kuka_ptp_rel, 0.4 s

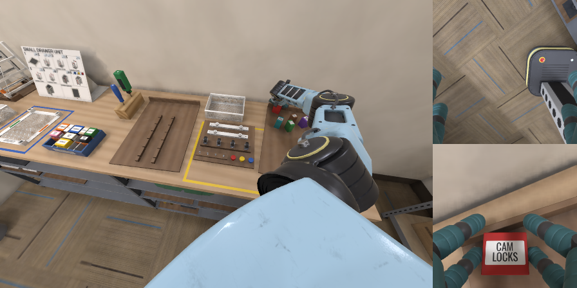R joints 33 76 -52 50 -134 44 -16, 397 -818 861, 16 -69 -71, -97 -22 0, 33, tips 19 -25 131, 19 24 131, -19 29 132, -19 -29 132. L joints 3 104 18 105 -70 106 -70, 378 425 1143, 0 0 -100, 0 -100 0, 112, tips 19 66 131, 19 -66 131, -19 -66 131, -19 66 131. Torso joints 707. Base. Head -41 53. Camera 108 -50 1399, 45 -40 -80, -66 -75 0

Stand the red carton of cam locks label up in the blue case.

R: PTP_REL {A1 -0.72, A2 12.83, A3 1.05, A4 22.82, A5 1.68, A6 10.07, A7 6.85}
R: GRIP(35.2)
R: SET_middle({middle_x 0.0, middle_y -2.4, middle_z -0.6})
R: SET_ring({ring_x 0.0, ring_y 2.6, ring_z -0.9})
L: PTP_REL {A1 -0.09, A2 0.07, A3 0.03, A4 -0.05, A5 0.04, A6 -0.06, A7 -0.04}
